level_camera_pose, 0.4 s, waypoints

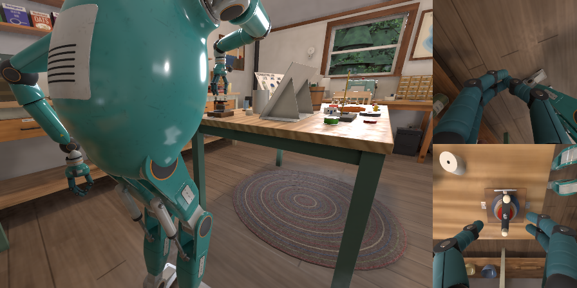R 24 18 1079, 0 100 1, -63 1 -78, 73, tips 0 -46 146, 12 44 147, -12 45 147. L -635 457 747, 1 100 1, 91 -1 41, 0, tips 0 4 145, 12 -3 146, -12 -3 146. Base. Camera 936, 0 29 96, 100 2 0
R506504520500600501437501422073t500500500i500500500m500500500 L341614437501600501591499541000t500500500i500500500m500500500 B500500500

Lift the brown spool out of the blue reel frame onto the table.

R506524520500600501437501422074 Lt500494497i500505498m500505498
